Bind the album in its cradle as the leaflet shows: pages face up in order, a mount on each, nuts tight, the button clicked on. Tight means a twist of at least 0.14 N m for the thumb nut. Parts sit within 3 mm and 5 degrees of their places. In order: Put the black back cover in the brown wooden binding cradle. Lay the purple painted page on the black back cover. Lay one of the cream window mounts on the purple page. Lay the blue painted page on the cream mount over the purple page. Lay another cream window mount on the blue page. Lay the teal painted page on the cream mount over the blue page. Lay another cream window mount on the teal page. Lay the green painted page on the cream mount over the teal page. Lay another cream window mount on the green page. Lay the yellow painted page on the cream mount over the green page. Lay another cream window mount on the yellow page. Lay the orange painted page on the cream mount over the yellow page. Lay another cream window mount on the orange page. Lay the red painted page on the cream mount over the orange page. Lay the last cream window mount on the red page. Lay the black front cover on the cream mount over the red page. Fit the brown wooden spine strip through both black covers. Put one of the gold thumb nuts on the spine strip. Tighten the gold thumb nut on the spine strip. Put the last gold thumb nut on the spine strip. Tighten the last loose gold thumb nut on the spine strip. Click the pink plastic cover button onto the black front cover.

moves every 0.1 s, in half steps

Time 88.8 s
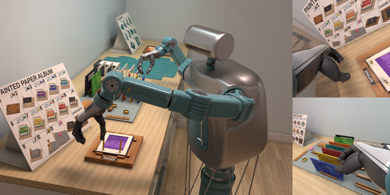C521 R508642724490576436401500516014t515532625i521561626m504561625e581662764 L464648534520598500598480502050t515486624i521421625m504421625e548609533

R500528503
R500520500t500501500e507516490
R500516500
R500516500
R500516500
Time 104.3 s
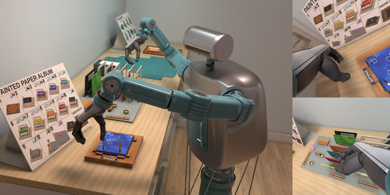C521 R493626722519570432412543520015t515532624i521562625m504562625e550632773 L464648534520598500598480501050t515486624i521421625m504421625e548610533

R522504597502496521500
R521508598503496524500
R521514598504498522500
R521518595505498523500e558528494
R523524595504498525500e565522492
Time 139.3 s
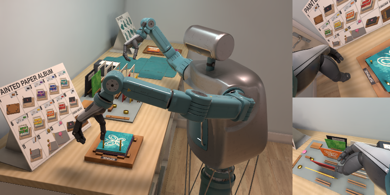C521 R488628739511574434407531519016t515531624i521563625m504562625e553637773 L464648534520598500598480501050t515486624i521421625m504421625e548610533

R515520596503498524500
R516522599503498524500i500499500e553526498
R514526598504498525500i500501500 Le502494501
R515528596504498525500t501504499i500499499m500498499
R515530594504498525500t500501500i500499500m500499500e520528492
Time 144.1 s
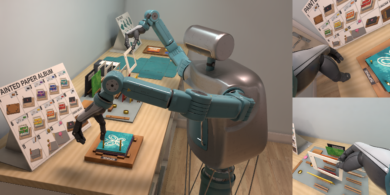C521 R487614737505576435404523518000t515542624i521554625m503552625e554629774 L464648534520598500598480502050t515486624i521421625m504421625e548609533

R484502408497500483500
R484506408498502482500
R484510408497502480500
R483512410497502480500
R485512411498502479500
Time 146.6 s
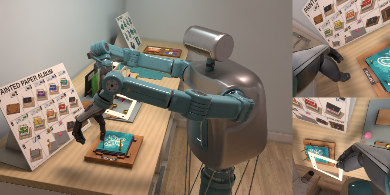C521 R475638615560528425476596517000t515542624i521553625m504552625e488621706 L464648534520598500598480502050t515486624i521421625m504421625e548609533

R499528411498502482500
R496528412499502484500
R495526421498502489500
R497522432499502492500
R497518449499502494500
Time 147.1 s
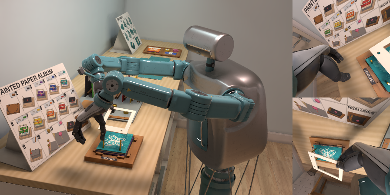C521 R474644593563519424490598516000t515542624i521553625m504552625e489625682 L464648534520598500598480502050t515486624i521421625m504421625e548609533

R498512464500502497500
R498506482t502535481i498477488
hold
hold
Ri497478488m501483489
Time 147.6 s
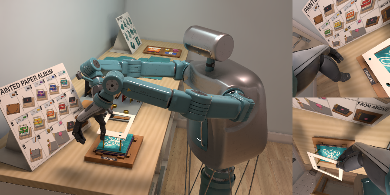C521 R474646588562518424491598516000t515541624i522553625m504552625e490625677 L464648534520598500598480502050t515486624i521421625m504421625e548609533

Re502492501
Re502482501
Ri497479489e500476503
Re500474503
R498500499e500474503
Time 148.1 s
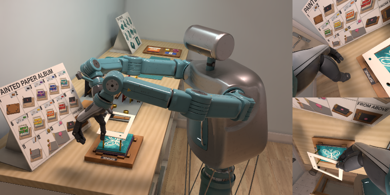C521 R474646588562518424491598516000t515541624i522553625m504552625e491621677 L464648534520598500598480502050t515486624i521421625m504421625e548609533

Re502474501
Re503478500
hold
hold
hold
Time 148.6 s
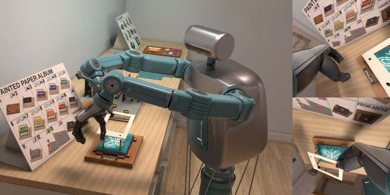C521 R474646588562518424491598516000t515541624i521553625m504552625e491616677 L464648534520598500598480502050t515486624i521421625m504421625e548609533

hold
hold
R502504501
R500510500497498500500
R499514502494498501500
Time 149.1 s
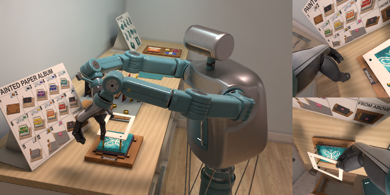C521 R474647588563518424491598515000t515541624i521553625m504552625e491617678 L464648534520598500598480502050t515486624i521421625m504421625e548609533

R499516502493498503500e494520513
R499516502495498504500
R499518502496498502500
R500512500496498502500
R500510500
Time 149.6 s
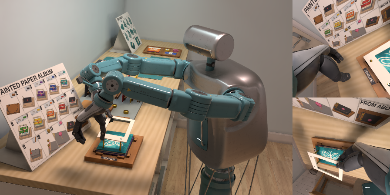C521 R474651588564515425488599510000t515541624i521553625m504552625e490621680 L464648534520598500598480501050t515486624i521421625m504421625e548609533

R500504500497500500500
hold
hold
hold
R499502502
R499504502
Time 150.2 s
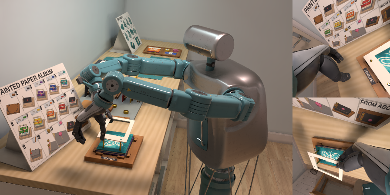C521 R474652588564515424488599509000t515541624i521553625m504552625e490622681 L464648534520598500598480502050t515486624i521421625m504421625e548609533

R500506500
R500506500
R500508500
R500508500
R500506500
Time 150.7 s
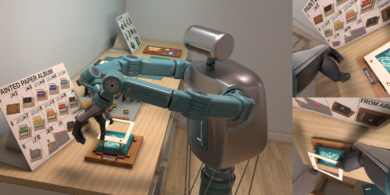C521 R474654588564515424488599509000t515541624i521553625m504552625e489623681 L464648534520598500598480502050t515486624i521421625m504421625e548609533

R500504500
hold
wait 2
R500502500
R500506500
R500508500i498480489m501482488
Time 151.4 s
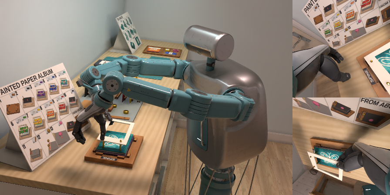C521 R474654588564515424488599509000t515541624i521553625m504552625e489623681 L464648534520598500598480502050t515486624i521421625m504421625e548609533

R500510500
R500512500
R499512502
R499510502
R500506500
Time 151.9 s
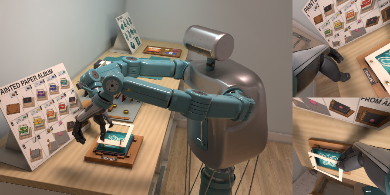C521 R474657588564515424488599509000t515541624i521553625m504552625e489625681 L464648534520598500598480502050t515486624i521421625m504421625e548609533

hold
hold
Rt500528487i499484493m501487492
R500500500t500510497i500494498m500495498
Rt500499500i500501500m500501500
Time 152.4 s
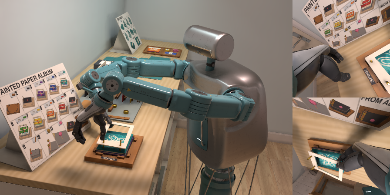C521 R474658588564515424488599509000t515541624i522554625m504552625e489625681 L464648534520598500598480502050t515486624i521421625m504421625e548609533

Rt500499500i499501500
Rt500499499i499502499m500502499
Rt500499499i500502499m500502499
Rt500494499i500506500m500506500
Rt500493500i500506501
